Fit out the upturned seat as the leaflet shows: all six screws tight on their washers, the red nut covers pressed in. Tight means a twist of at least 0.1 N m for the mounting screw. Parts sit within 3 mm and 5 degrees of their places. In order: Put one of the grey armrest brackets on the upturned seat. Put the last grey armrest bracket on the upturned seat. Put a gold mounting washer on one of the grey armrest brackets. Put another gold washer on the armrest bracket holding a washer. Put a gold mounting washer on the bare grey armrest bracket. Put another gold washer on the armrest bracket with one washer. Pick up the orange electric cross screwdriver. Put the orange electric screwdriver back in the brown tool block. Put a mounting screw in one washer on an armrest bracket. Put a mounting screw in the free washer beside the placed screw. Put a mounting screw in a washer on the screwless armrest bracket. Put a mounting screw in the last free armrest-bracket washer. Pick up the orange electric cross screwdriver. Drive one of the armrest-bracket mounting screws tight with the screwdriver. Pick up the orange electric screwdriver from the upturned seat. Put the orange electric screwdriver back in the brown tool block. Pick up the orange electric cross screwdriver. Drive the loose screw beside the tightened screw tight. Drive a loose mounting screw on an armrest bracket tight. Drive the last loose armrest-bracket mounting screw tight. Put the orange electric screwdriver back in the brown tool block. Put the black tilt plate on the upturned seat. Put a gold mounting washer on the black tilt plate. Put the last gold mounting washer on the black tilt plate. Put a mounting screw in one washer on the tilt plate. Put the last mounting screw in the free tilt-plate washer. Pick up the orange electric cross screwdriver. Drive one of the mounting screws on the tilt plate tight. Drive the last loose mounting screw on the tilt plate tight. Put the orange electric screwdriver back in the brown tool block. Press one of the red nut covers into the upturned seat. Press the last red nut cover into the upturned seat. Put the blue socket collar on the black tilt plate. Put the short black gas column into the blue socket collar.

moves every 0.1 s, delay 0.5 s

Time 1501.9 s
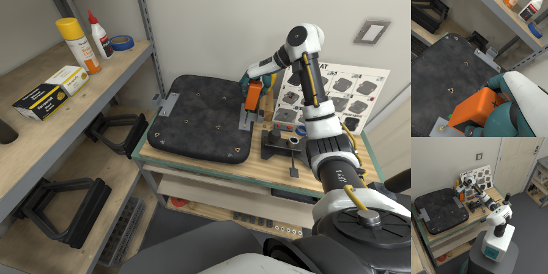C550 R543598383498600502403497525036t516519624i524570625m506570625r490543555l478542551e579591311 E480550

hold
hold
hold
hold
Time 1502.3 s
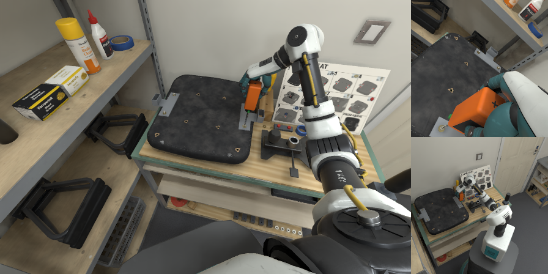C550 R543599383498600501403497525036t516519624i524570625m506570625r490543555l478542551e579591311 E480550

hold
hold
hold
hold
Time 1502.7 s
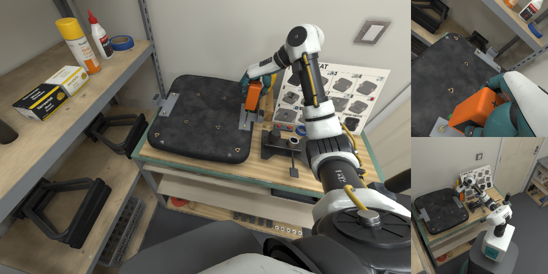C550 R543599383498600501403497525036t516519624i524570625m506570625r490543555l478542551e579591311 E480550

hold
hold
hold
hold
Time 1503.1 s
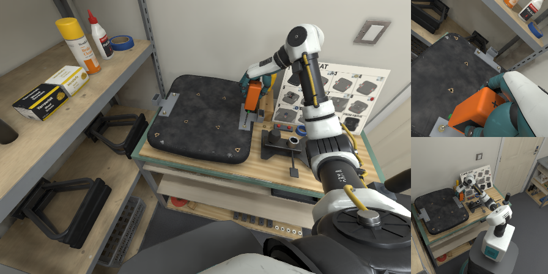C550 R543599383498600501403497525036t516519624i524570625m506570625r490543555l478542551e579591311 E480550

hold
hold
hold
hold
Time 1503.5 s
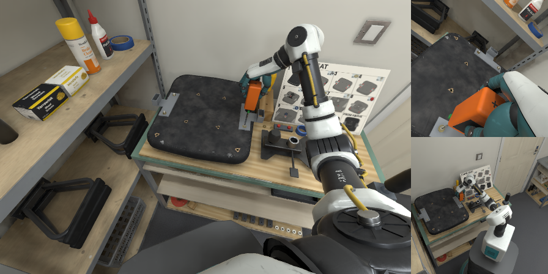C550 R543599383498600501403497525036t516519624i524570625m506570625r490543555l478542551e579591311 E480550

hold
hold
hold
hold
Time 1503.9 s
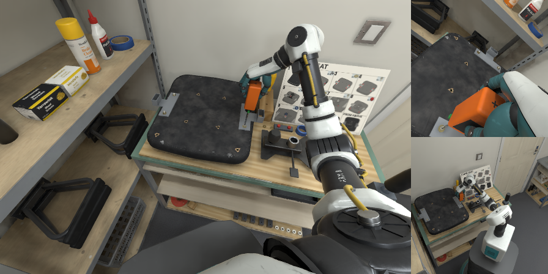C550 R543599383498600501403497525036t516519624i524570625m506570625r490543555l478542551e579591311 E480550

hold
hold
hold
hold
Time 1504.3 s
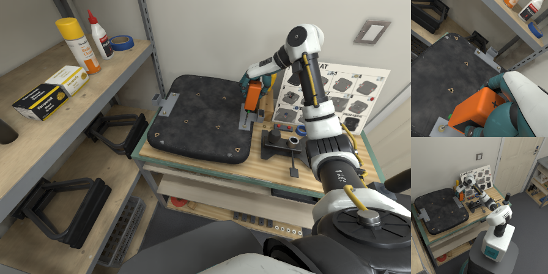C550 R543599383498600501403497525036t516519624i524570625m506570625r490543555l478542551e579591311 E480550

hold
hold
hold
hold
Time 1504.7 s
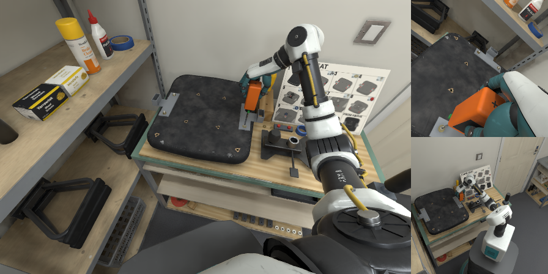C550 R543599383498600501403497525036t516519624i524570625m506570625r490543555l478542551e579591311 E480550

hold
hold
hold
hold
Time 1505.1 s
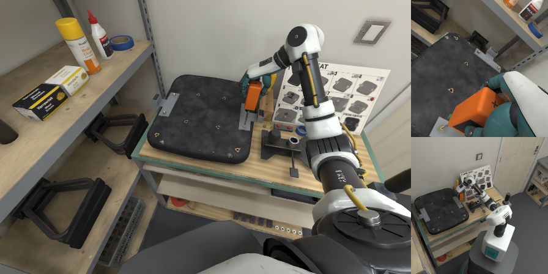C550 R543599383498600501403497525036t516519624i524570625m506570625r490543555l478542551e579591311 E480550

hold
hold
hold
hold
hold
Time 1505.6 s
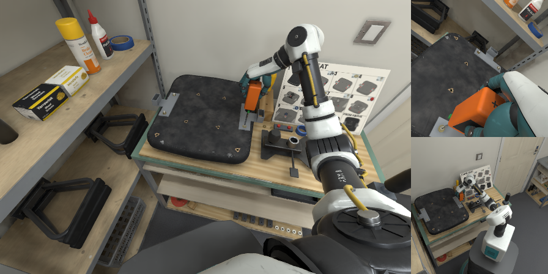C550 R543599383498600501403497525036t516519624i524570625m506570625r490543555l478542551e579591311 E480550

hold
hold
hold
hold
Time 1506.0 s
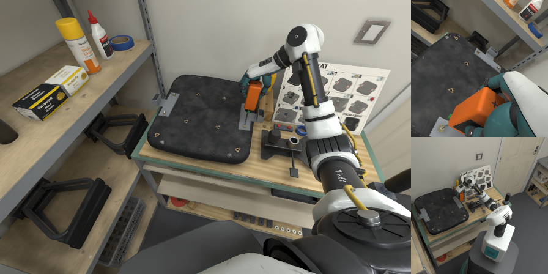C550 R543599383498600501403497525036t516519624i524570625m506570625r490543555l478542551e579591311 E480550

Rt502535488m500483493
hold
hold
hold
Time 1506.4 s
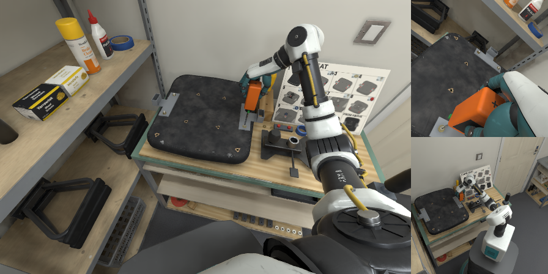C550 R543599383498600501403497525036t516519624i524570625m506570625r490543555l478542551e579591311 E480550

hold
hold
hold
hold
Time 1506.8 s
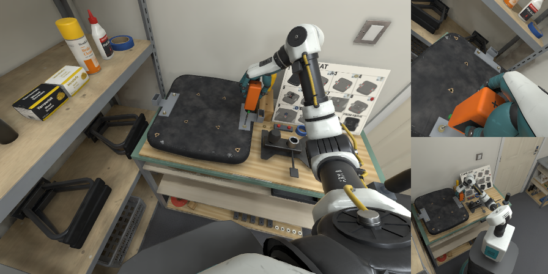C550 R543599383498600501403497525036t515519624i524570625m507570625r490543555l478542551e579591311 E480550

hold
hold
Rt504535488
hold
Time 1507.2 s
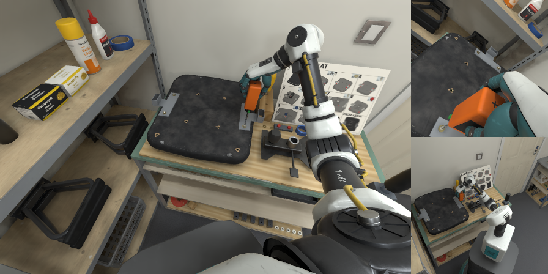C550 R543599383497600501403497525035t515520624i524570625m507571625r490543555l478542551e579591311 E480550

hold
hold
hold
hold
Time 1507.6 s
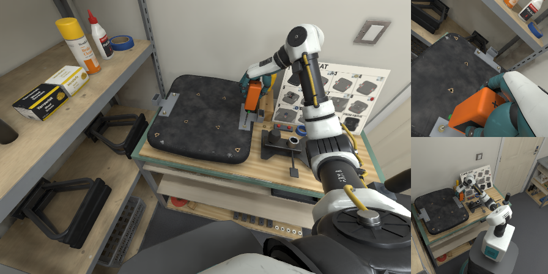C550 R543599383497600501403497525035t515520624i524570625m507571625r490543555l478542551e579591311 E480550

Rt505535488m498482493
hold
hold
hold
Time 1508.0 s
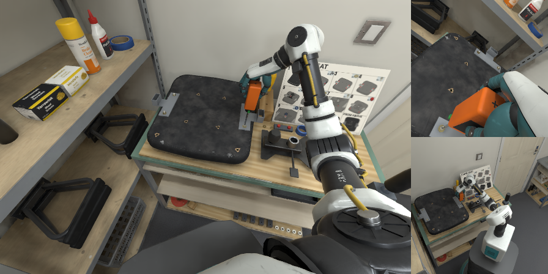C550 R543599383497600501403497525035t515520624i524570625m507571625r490543555l478542551e579591311 E480550

hold
hold
hold
hold
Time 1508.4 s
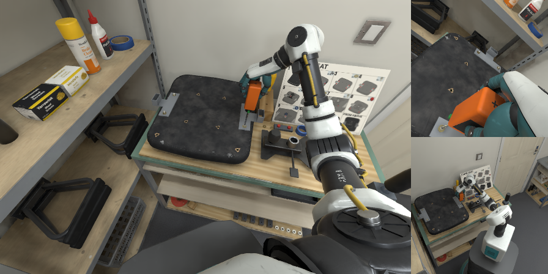C550 R543599383497600501403497525036t516520624i524570625m506570625r490543555l478542551e579591311 E480550

hold
hold
hold
hold
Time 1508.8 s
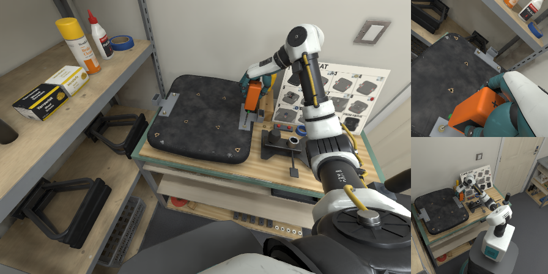C550 R543599383498600501403497525036t516520624i524570625m506570625r490543555l478542551e579591311 E480550

hold
hold
hold
hold
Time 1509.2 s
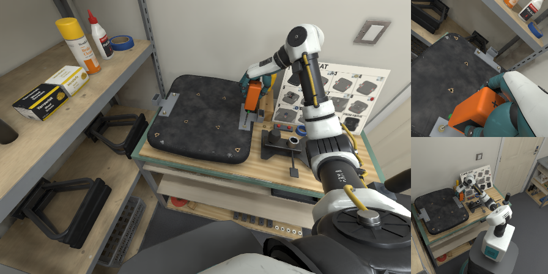C550 R543599383497600501403497525035t516520624i524570625m506570625r490543555l478542551e579591311 E480550

hold
hold
hold
hold
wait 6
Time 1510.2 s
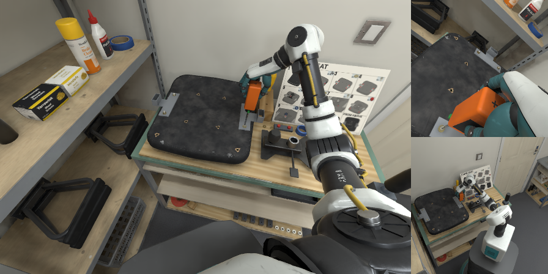C550 R543599383497600501403497525035t516520624i524570625m506570625r490543555l478542551e579591311 E480550

hold
hold
hold
hold
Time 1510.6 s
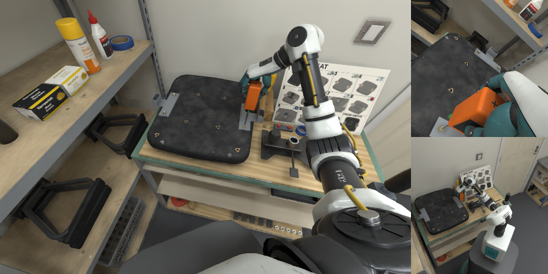C550 R543599383497600501403497525035t516520624i524570625m506570625r490543555l478542551e579591311 E480550

hold
hold
hold
hold
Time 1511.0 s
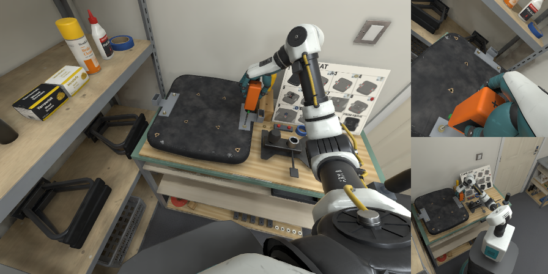C550 R543599383497600501403497525035t516520624i524570625m506570625r490543555l478542551e579591311 E480550

hold
hold
hold
hold
hold
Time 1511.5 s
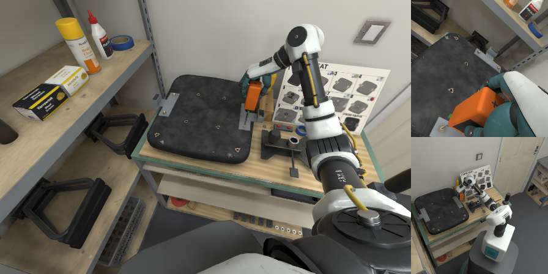C550 R543599383497600501403497525035t516520624i524570625m506570625r490543555l478542551e579591311 E480550

hold
R500499499
Rt503535488
hold
R499500499
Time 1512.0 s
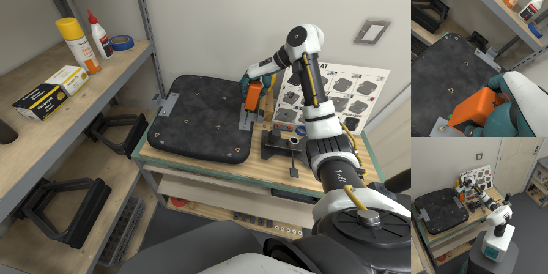C550 R543599383497600501403497525035t516520624i524570625m506570625r490543555l478542551e579591311 E480550

hold
hold
R499501498
hold
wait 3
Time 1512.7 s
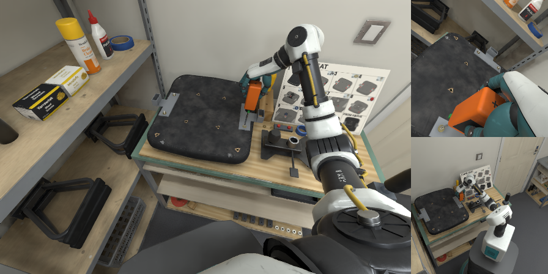C550 R543599384497600502403497525035t516520624i524570625m506570625r490543555l478542551e579591311 E480550

hold
hold
hold
hold
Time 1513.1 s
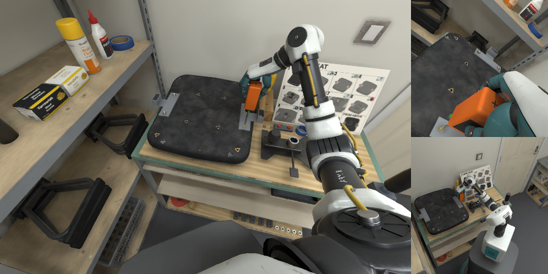C550 R543599383497600502403497525035t516520624i524570625m506570625r490543555l478542551e579591311 E480550

hold
hold
hold
R499500499
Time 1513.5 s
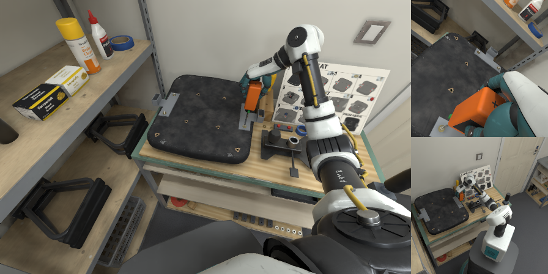C550 R543599383497600502403497525035t516520624i524570625m506570625r490543555l478542551e579591311 E480550

hold
hold
hold
hold
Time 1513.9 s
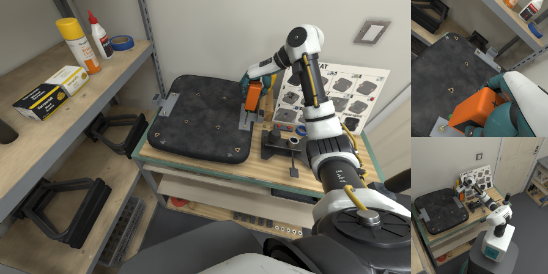C550 R543599383497600502403497525035t516520624i524570625m506570625r490543555l478542551e579591311 E480550

hold
hold
hold
hold
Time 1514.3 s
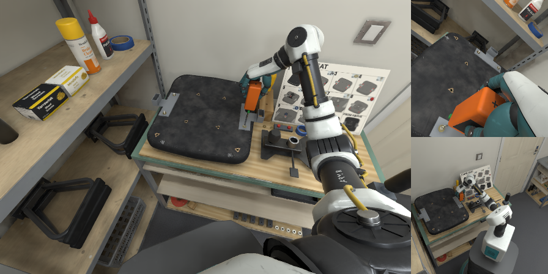C550 R543599383497600502403497525035t516520624i524570625m506570625r490543555l478542551e579591311 E480550

hold
hold
hold
hold
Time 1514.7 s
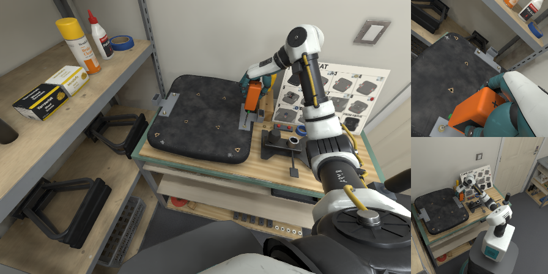C550 R543599383497600502403497525035t516520624i524570625m506570625r490543555l478542551e579591311 E480550

hold
hold
hold
hold
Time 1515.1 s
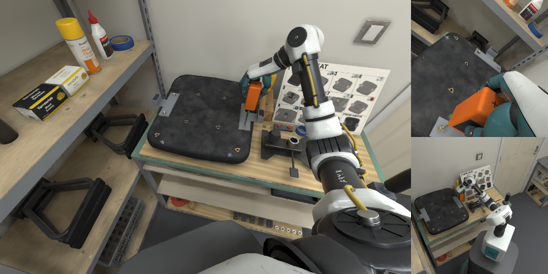C550 R543599383497600502403497525035t516520624i524570625m506570625r490543555l478542551e579591311 E480550

hold
hold
hold
hold
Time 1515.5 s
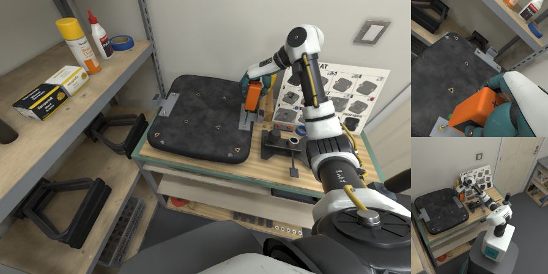C550 R543599383497600502403497525035t516520624i524570625m506570625r490543555l478542551e579591311 E480550

hold
hold
hold
hold
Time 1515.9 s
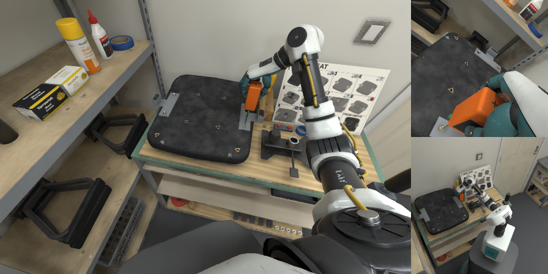C550 R543599383497600502403497525035t516520624i524570625m506570625r490543555l478542551e579591311 E480550

hold
hold
hold
hold
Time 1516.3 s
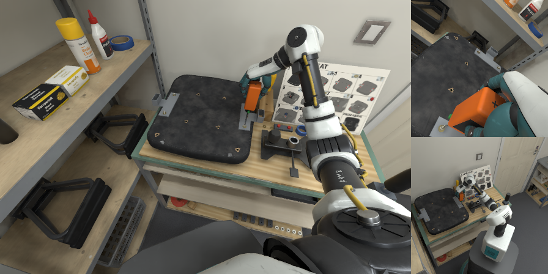C550 R543599383497600502403497525035t516520624i524570625m506570625r490543555l478542551e579591311 E480550

hold
hold
hold
Rt502535488m500483493
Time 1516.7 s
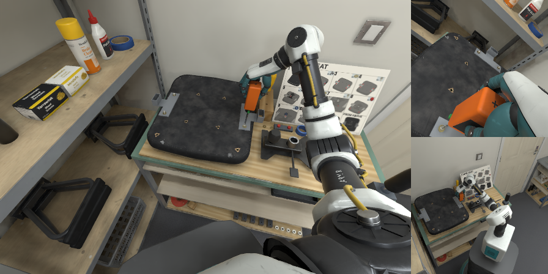C550 R543599383497600502403497525035t516520624i524570625m506570625r490543555l478542551e579591311 E480550

hold
hold
hold
hold
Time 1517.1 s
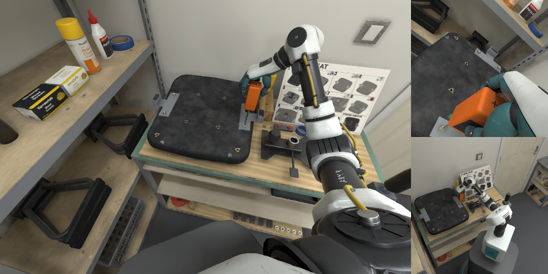C550 R543599383497600502403497525035t516520624i524570625m506570625r490543555l478542551e579591311 E480550

hold
hold
Rt505535488
hold
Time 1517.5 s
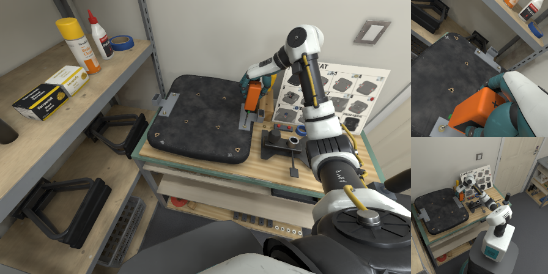C550 R543599383497600501403497525035t514520624i524570625m507571625r490543555l478542551e579591311 E480550

hold
hold
hold
hold
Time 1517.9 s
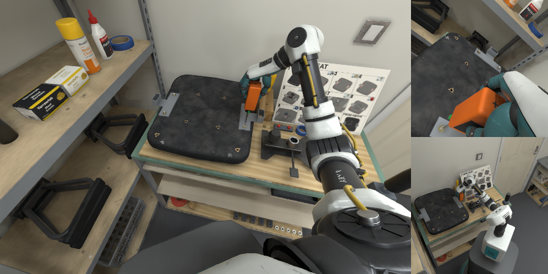C550 R543599383497600501403497525035t514520624i524570625m507571625r490543555l478542551e579591311 E480550

Rt506535488i497483495
hold
hold
hold
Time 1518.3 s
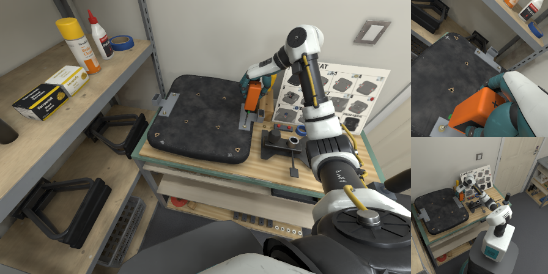C550 R543599383497600501403497525035t514520624i524570625m507571625r490543555l478542551e579591311 E480550

hold
hold
hold
hold
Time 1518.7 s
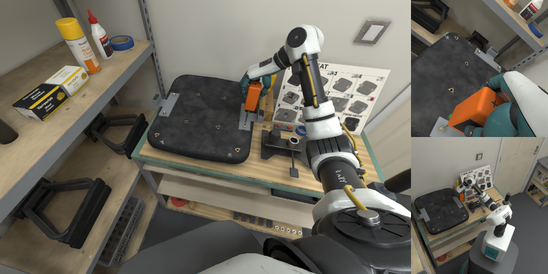C550 R543599383497600501403497525036t516520624i524570625m507571625r490543555l478542551e579591311 E480550

hold
hold
hold
Rt502535488
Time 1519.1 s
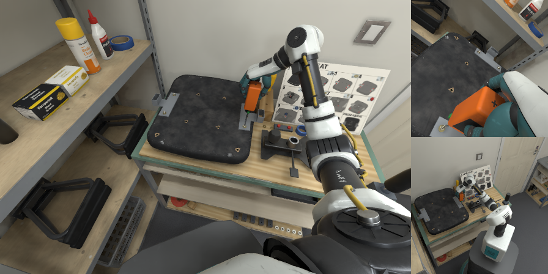C550 R543599383498600501403497525036t517520624i523570625m507570625r490543555l478542551e579591311 E480550

hold
hold
hold
hold
